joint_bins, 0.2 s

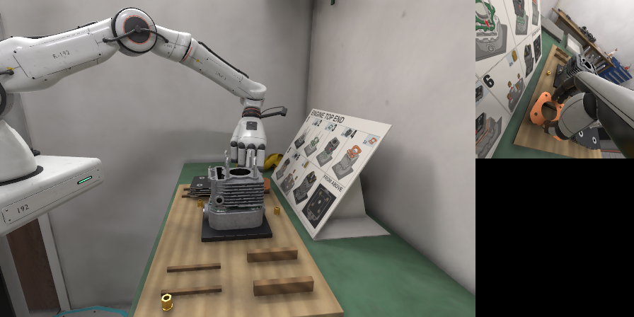R joints -44 60 58 -61 107 100, 598 356 860, -4 -1 -100, 10 -99 0, 61, tips 24 31 177, 30 111 178, 5 115 180, -14 57 94, -30 55 85. Torso joints 549. Base. Camera 686 -410 1144, -18 94 -28, 98 18 -1

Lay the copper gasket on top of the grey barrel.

128 127 129 128 128 128 86 128 128 128 128 128 128 128 128 128 128 128 128 128 128 128 128 128 128 128
